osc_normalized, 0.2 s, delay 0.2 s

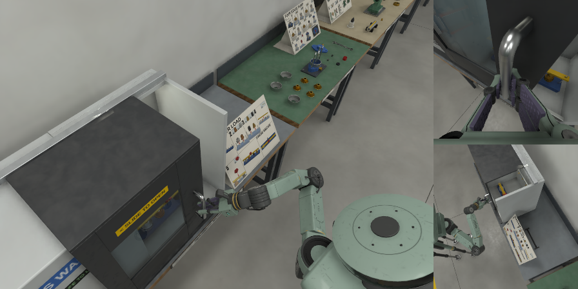R 640 161 242, 63 53 -57, 64 -76 1, 15. Base. Camera 193 490 1283, 48 -43 -76, -67 -74 0

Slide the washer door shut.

[0.037, -0.275, 0.000, 0.000, 0.000, 0.000, 0.99, 0.000, 0.000, 0.000]
